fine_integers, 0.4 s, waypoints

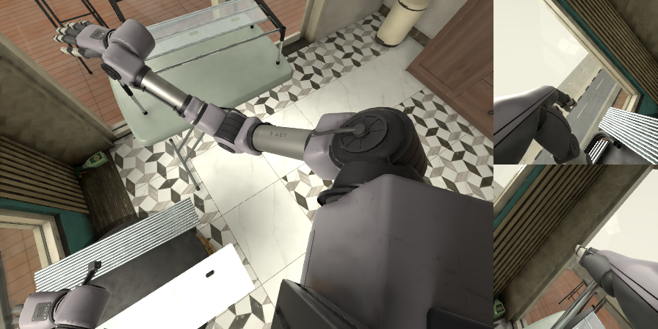R 757 -405 1002, 51 -9 -86, 86 -5 51, 30, tips 55 104 74, 30 143 97, 5 154 102, -20 145 97, -44 122 85. L 622 234 817, 32 27 -91, -87 -30 -39, 96, tips 15 12 123, 26 -105 124, 5 -106 125, -16 -106 122, -40 -102 103. Camera 178 -54 1464, 11 -35 -93, -95 -30 0
75707,-40488,100206,19674,18190,4507,2964,5501,10356,7430,3025,14283,9709,500,15356,10206,-2010,14467,9737,-4423,12184,8534,62239,23447,81701,-22409,15440,-1553,9600,1502,1196,12309,2592,-10541,12444,500,-10618,12530,-1611,-10633,12168,-3972,-10201,10319

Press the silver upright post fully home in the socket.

75935,-40828,98352,19662,18182,4529,2973,5511,10353,7427,3000,14271,9705,500,15344,10229,-2011,14382,9758,-4396,12164,8550,62045,23557,81604,-22400,15459,-1531,9600,1500,1195,12309,2592,-10541,12444,500,-10617,12531,-1612,-10633,12168,-3972,-10201,10319
